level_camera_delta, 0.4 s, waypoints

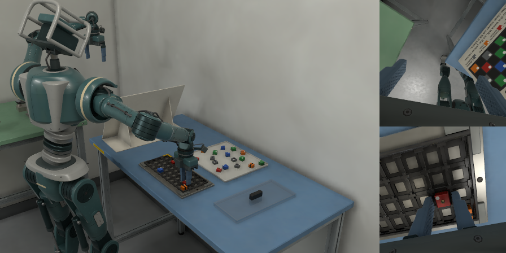R -14 877 1460, 0 100 0, 60 0 -80, 29. L -500 502 2089, 0 100 0, 83 0 -56, 110. Base. Camera 910, 0 40 92, 100 0 0

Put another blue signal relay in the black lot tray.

R522477518500503500503 L500500500 B500500500
